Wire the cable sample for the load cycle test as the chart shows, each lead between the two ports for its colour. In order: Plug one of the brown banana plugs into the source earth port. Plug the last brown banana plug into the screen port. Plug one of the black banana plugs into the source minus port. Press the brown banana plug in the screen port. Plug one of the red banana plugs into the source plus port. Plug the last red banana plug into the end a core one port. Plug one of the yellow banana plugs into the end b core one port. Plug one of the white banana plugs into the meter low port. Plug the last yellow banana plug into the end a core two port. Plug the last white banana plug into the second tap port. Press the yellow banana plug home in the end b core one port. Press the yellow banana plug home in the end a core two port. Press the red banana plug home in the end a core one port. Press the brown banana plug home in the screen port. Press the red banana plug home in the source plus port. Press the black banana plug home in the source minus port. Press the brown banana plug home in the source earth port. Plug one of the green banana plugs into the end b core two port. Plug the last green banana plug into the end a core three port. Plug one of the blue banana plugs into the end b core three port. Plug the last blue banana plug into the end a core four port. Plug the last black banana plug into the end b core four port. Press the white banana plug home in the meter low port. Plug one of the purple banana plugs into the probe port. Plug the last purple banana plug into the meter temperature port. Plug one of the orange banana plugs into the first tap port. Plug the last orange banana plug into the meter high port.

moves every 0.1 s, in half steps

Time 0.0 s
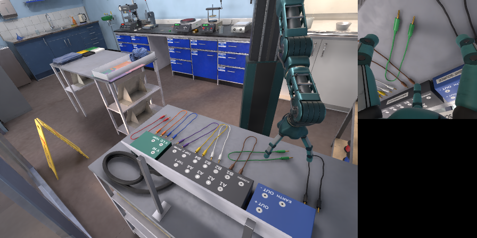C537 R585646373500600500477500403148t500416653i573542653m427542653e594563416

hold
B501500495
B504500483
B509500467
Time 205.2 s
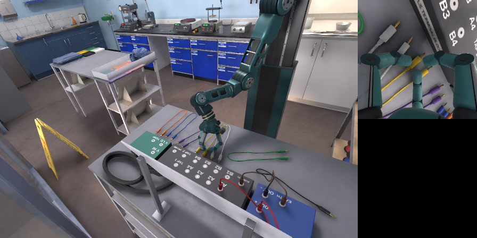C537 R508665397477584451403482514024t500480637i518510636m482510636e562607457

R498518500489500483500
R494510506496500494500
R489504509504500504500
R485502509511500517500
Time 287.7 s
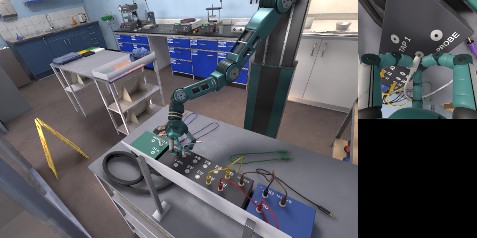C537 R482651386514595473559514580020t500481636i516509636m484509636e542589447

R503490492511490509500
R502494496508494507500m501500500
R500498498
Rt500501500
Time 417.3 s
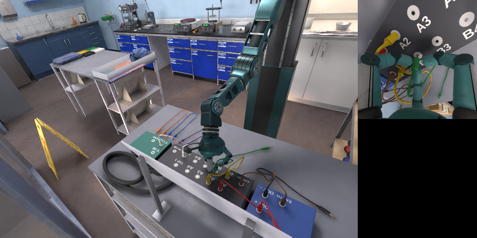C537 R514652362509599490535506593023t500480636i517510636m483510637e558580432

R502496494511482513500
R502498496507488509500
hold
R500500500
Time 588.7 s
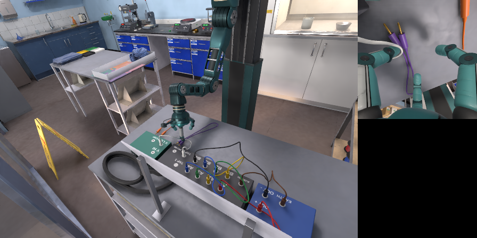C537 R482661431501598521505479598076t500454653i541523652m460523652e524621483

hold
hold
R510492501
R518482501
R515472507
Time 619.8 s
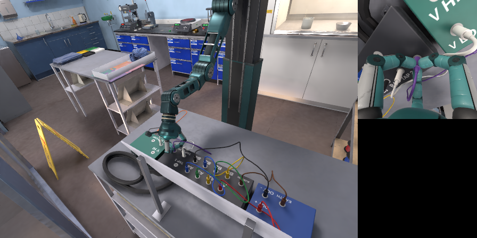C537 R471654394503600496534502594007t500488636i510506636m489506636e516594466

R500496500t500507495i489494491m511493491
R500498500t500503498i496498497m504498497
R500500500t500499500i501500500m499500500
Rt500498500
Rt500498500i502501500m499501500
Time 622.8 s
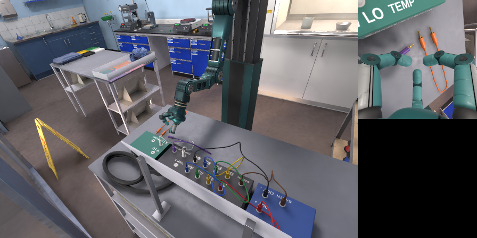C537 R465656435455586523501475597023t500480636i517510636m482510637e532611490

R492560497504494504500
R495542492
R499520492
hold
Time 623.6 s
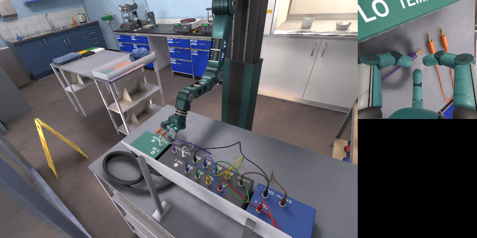C537 R464665434454586524501474597023t500480636i517510636m482510637e532610489

R499522488
R498518494
R500516498
R500512500
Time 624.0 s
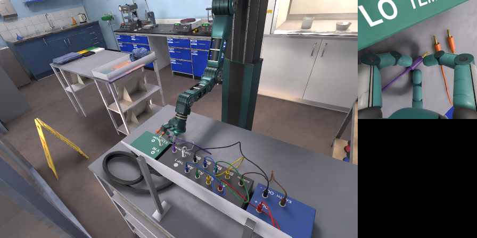C537 R464669432454586524502474597023t500480636i517510636m482510637e531610487

R500508500
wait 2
Rt500502501i498499500m502499500
R500504500t500504501i496498500m504498500
Rt500504500i496498500m504498500
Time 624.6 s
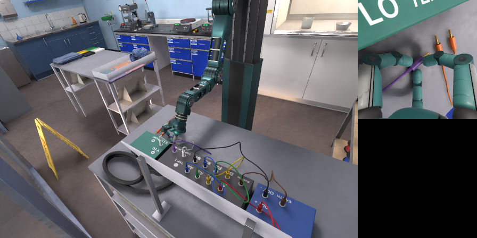C537 R464670432454586524502474597021t500481636i517510636m483510636e531610487

Rt500505500i496498500m504498500
Rt500504500i496498500m504498500
Rt500501499i498499499m502499499
Rt500501498i497498497m504498497
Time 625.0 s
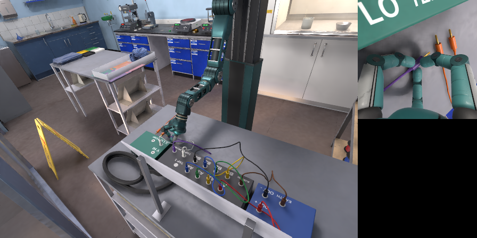C537 R464670432454586524502474597012t500486637i513507637m487508637e531610487

Rt500501497
Rt500504498i496498498m505497497
Ri498499500
Ri499500501
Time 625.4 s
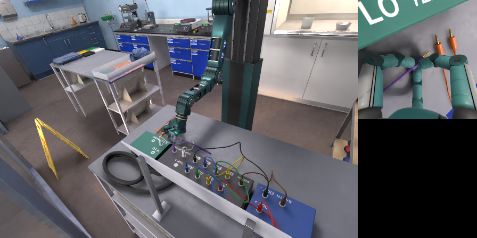C537 R464670432454586524502474597010t500486636i510506634m487507636e531610487

R498494500
R498488500m505497497
R498482500t500503498i501500501m504497497
R500480500t500502498m503497497
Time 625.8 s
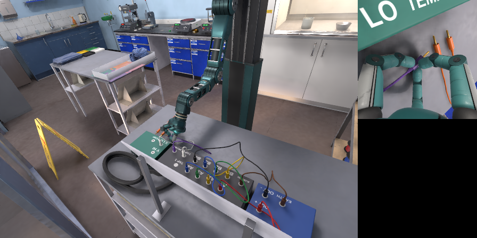C537 R464668432454586524502474597010t500486636i510506635m487507637e531610487

R500474500i501501502m504497497
R502472500m504497497
R500482500t500503498m503497497
R500494500m503497497
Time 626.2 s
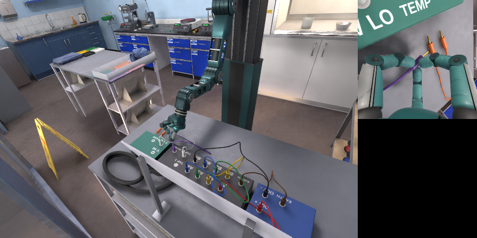C537 R464663432454586523502474597011t500486636i510506636m487507636e531610488

Rm503496497
Rm503496497
R500496500m503496497
R498480502496504494500m503496497
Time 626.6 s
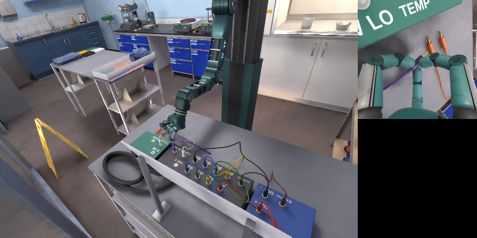C537 R464662432455586524502474597011t500486636i511506636m487507636e531610487

R496462504491506487500m503496497
R492442501485508481500m503496497
R490430499484510475500m503496497
R484432495482512473500m504496497
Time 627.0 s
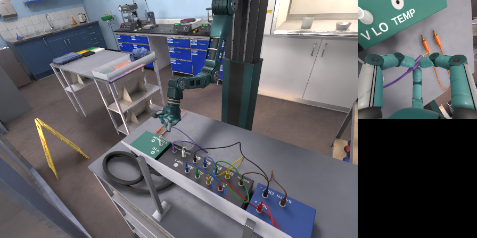C537 R463649432470594516505485599011t500486636i511506636m487507636e527608487

R481444490480514472500t500504498m504496497
R479454488480514472500t500503498m504496497
R477460486480514474500m503496497
R475468482480516474500m503496497
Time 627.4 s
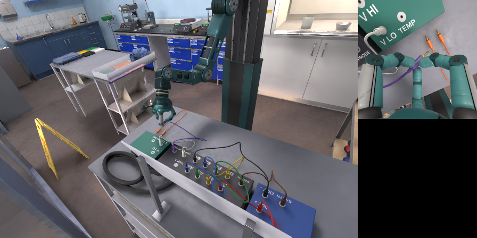C537 R459640429490599503514498599011t500486636i511506636m487507636e517604484

R475476480478516474500m504496497
R475482480478516476500m504496497
R475486480478516478500m503496497
R476492478478516478500m503496497
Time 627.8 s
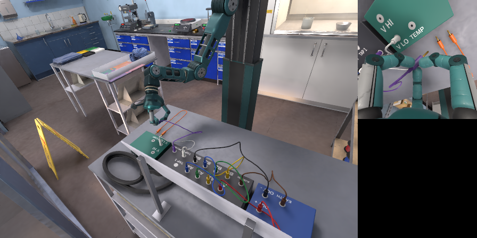C537 R454636424507599487527511596011t500486636i511506636m487507636e508599483

R478498478478516478500m503496497
R477504480478518478500i501500500m503496497
R477508480478518478500m503496497
R479514482478520478500m503496497
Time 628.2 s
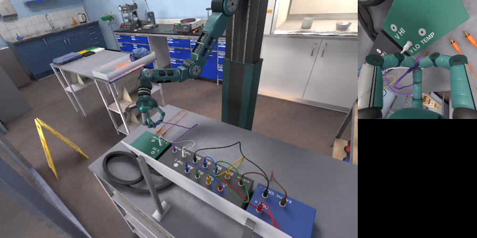C537 R449637419521593469541520589011t500486636i511506636m487507636e503596484

R481518482477520480500m503496497
R483524485477518480500m503497497
R483526489475518482500m503497497
R485526491475520482500m503497497
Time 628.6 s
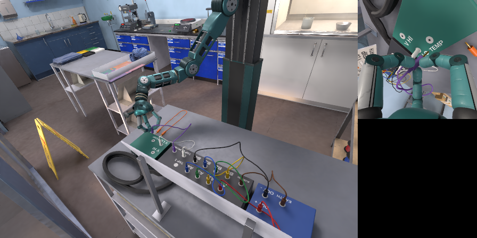C537 R446642416527584453555527579011t500486636i511506636m487507636e499594486

R486528495477518482500m503497498
R490528497485514489500m503497497
R494528496492508493500m503497497
R498518496m503497498
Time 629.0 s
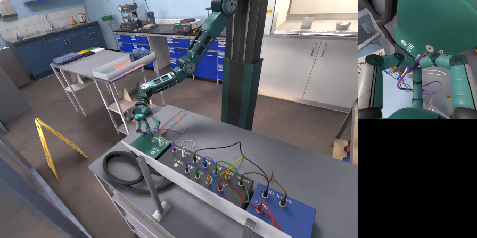C537 R444648414530574440565530570011t500486636i511506636m487507636e497592487

R498506498500502500500m503497497
Rm503497497
Rm503496497
Rm503496497
Rm503496497
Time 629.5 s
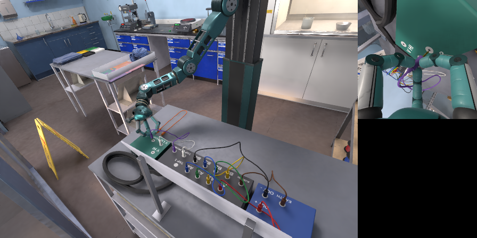C537 R444648414529575440566530569011t500486636i511506636m487507636e496592487

Rm503496497
R502502500m503496497
R502504498m503496497
R502506498m503496497
R502506500m503496497
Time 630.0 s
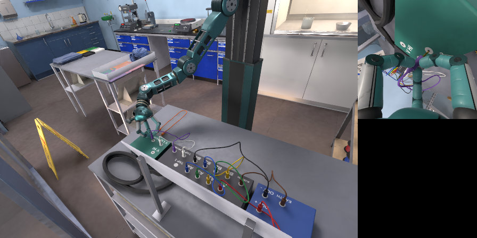C537 R444649414529575440566530569011t500486636i511506636m487507636e496592487

R500506502m503496497
R500506502m503496497
Rm503496497
R500504500t500502499i499499499m503497498
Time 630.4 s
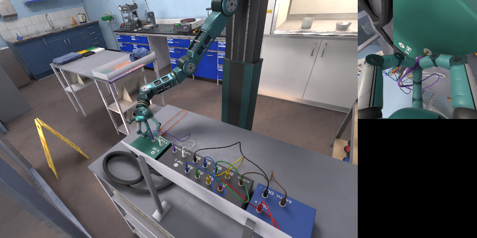C537 R444650414529575440566530569011t500486636i511506636m487507636e496592487

R500502500m503497498
Rm503497498
Rm503497498
R500500502
R498502502502502498500
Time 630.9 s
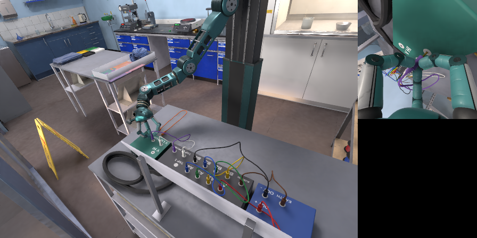C537 R444650414529575440566530569010t500486636i510506635m487507636e496592487

R498502504504500498500
R498502506508498501500
R498504506512498505500
R498504506513500507500
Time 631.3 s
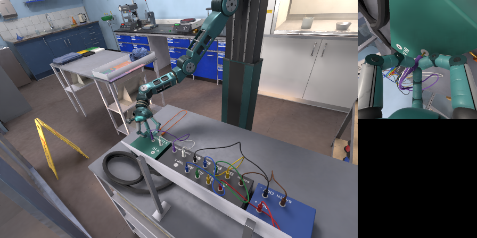C537 R444651415529578444565527571011t500486636i510506635m487507636e496591486

R498502506515500507500
R498500504518500505500
R498500502520500506500
R500500500519502508500
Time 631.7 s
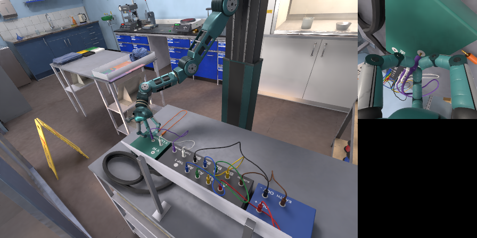C537 R443651417525585455564520574011t500485637i510506635m487507636e498592485

R500500500519502508500
R500500500517502507500
hold
hold
